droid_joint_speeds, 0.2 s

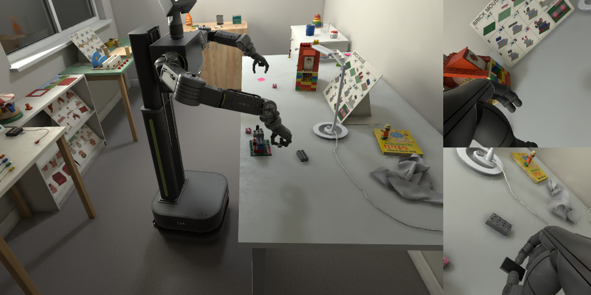R joints 102 61 -123 95 82 -41 30, 547 -317 843, -17 2 -98, 97 18 -17, 5, tips 15 26 90, 15 50 91, 5 36 57, -8 35 51, -18 34 46. L joints 111 103 -117 131 55 -60 48, 401 401 907, 0 0 -100, -98 -18 0, 52, tips 13 -7 104, 20 -71 105, 6 -72 105, -8 -34 55, -18 -33 50. Torso joints 670. Base. Camera 554 -1363 1527, -20 81 -55, 98 20 -6

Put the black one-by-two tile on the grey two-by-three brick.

[0.09, 0.14, 0.04, 0.71, -0.37, -0.21, 0.66, 0.98, 0.000, 0.000, 0.000, -0.002, -0.005, -0.001, 0.000, 0.000, 0.000, 0.000, 0.000, 0.000, 0.000, 0.000, 0.000, 0.00, 0.00, 0.00, 0.00, 0.00, 0.00, 0.00, 0.36, 0.000, 0.000, 0.000, 0.000, 0.000, 0.000, 0.000, 0.000, 0.000, 0.000, 0.000, 0.000, 0.000, 0.000, 0.000, 0.000, 0.000, 0.000, 0.00]
